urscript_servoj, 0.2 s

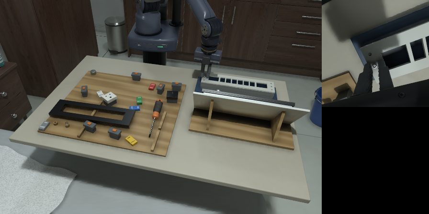R joints -39 52 71 0 57 -130, 474 337 66, 0 0 -100, 19 98 0, 14. Torso joints 492. Base. Camera 1493 271 715, -76 -10 -64, -14 99 0
servoj([-0.6833, 0.8993, 1.2446, -0.0029, 0.9975, -2.2630])
rq_move(223)
set_torso([0.492])
set_base([0.000, 0.000, 0.0000])

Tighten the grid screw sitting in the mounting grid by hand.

servoj([-0.6820, 0.8991, 1.2468, -0.0032, 0.9944, -2.7692])
set_base([0.000, 0.000, 0.0002])
